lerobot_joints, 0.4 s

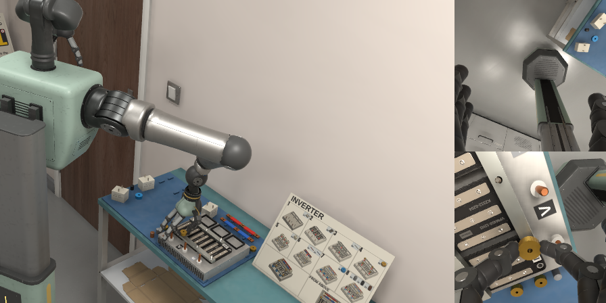R joints 39 86 -78 121 -58 -16 -18, 267 -407 88, -8 7 -99, -72 68 11, 18, tips 0 -19 144, 23 82 143, 0 16 146, -23 81 144. L joints 150 37 -120 113 -83 46 -114, 438 209 547, 0 0 -100, 0 -100 0, 126, tips 0 76 145, 23 -74 147, 0 -74 147, -23 -74 147. Torso joints 923. Base. Camera -1084 -878 1239, 84 22 -49, 33 -93 14
{"right_j1.pos": 38.6, "right_j2.pos": 86.3, "right_j3.pos": -78.4, "right_j4.pos": 121.2, "right_j5.pos": -58.3, "right_j6.pos": -16.4, "right_j7.pos": -18.1, "right_grip.pos": 14, "right_thumb_x.pos": 0.0, "right_thumb_y.pos": -19.2, "right_thumb_z.pos": 144.0, "right_index_x.pos": 23.0, "right_index_y.pos": 81.7, "right_index_z.pos": 143.3, "right_middle_x.pos": 0.0, "right_middle_y.pos": 16.1, "right_middle_z.pos": 145.6, "right_ring_x.pos": -23.0, "right_ring_y.pos": 80.6, "right_ring_z.pos": 144.1, "left_j1.pos": 150.2, "left_j2.pos": 37.3, "left_j3.pos": -119.5, "left_j4.pos": 113.3, "left_j5.pos": -83.4, "left_j6.pos": 45.9, "left_j7.pos": -113.8, "left_grip.pos": 100, "left_thumb_x.pos": 0.0, "left_thumb_y.pos": 75.7, "left_thumb_z.pos": 144.9, "left_index_x.pos": 23.0, "left_index_y.pos": -74.1, "left_index_z.pos": 146.5, "left_middle_x.pos": 0.0, "left_middle_y.pos": -74.1, "left_middle_z.pos": 146.5, "left_ring_x.pos": -23.0, "left_ring_y.pos": -74.1, "left_ring_z.pos": 146.5, "t1.pos": 923.2, "forward.pos": 0.0, "left.pos": 0.0, "turn_left.pos": 0.0}

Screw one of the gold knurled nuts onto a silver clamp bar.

{"right_j1.pos": 34.5, "right_j2.pos": 90.3, "right_j3.pos": -78.4, "right_j4.pos": 123.5, "right_j5.pos": -48.5, "right_j6.pos": -17.2, "right_j7.pos": 27.1, "right_grip.pos": 2, "right_thumb_x.pos": 0.0, "right_thumb_y.pos": -2.7, "right_thumb_z.pos": 137.7, "right_index_x.pos": 23.0, "right_index_y.pos": 77.2, "right_index_z.pos": 145.5, "right_middle_x.pos": 0.0, "right_middle_y.pos": -7.9, "right_middle_z.pos": 134.6, "right_ring_x.pos": -23.0, "right_ring_y.pos": 78.4, "right_ring_z.pos": 145.2, "left_j1.pos": 150.2, "left_j2.pos": 37.3, "left_j3.pos": -119.6, "left_j4.pos": 113.3, "left_j5.pos": -83.5, "left_j6.pos": 45.8, "left_j7.pos": -113.9, "left_grip.pos": 100, "left_thumb_x.pos": 0.0, "left_thumb_y.pos": 75.7, "left_thumb_z.pos": 144.9, "left_index_x.pos": 23.0, "left_index_y.pos": -74.1, "left_index_z.pos": 146.5, "left_middle_x.pos": 0.0, "left_middle_y.pos": -74.1, "left_middle_z.pos": 146.5, "left_ring_x.pos": -23.0, "left_ring_y.pos": -74.1, "left_ring_z.pos": 146.5, "t1.pos": 923.2, "forward.pos": 0.0, "left.pos": 0.0, "turn_left.pos": 0.0}
